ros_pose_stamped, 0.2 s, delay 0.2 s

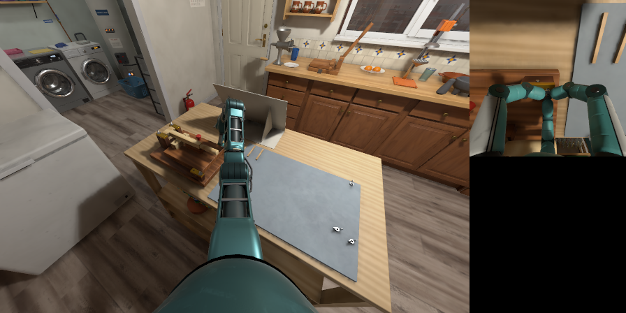R 704 60 79, 0 0 -100, -86 -51 0, 11, tips 0 -14 136, 12 7 136, -12 7 136. Base. Head 2 46. Camera 109 2 603, 70 2 -72, 3 -100 0
pose: {position: {x: 0.7036, y: 0.0597, z: 0.0789}, orientation: {x: -0.870, y: 0.493, z: 0.000, w: 0.000}}
gripper: {position: 0.0114}
thumb: {thumb_x: 0.0000, thumb_y: -0.0140, thumb_z: 0.1361}
index: {index_x: 0.0124, index_y: 0.0072, index_z: 0.1359}
middle: {middle_x: -0.0119, middle_y: 0.0068, middle_z: 0.1356}
base: {forward: 0.0000, left: 0.0000, turn_left: 0.000}
head: {pan: 0.032, tilt: 0.802}

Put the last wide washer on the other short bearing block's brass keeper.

pose: {position: {x: 0.7042, y: 0.0594, z: 0.0741}, orientation: {x: -0.870, y: 0.493, z: 0.000, w: 0.000}}
gripper: {position: 0.0000}
thumb: {thumb_x: 0.0000, thumb_y: -0.0110, thumb_z: 0.1350}
index: {index_x: 0.0096, index_y: 0.0043, index_z: 0.1337}
middle: {middle_x: -0.0084, middle_y: 0.0042, middle_z: 0.1332}
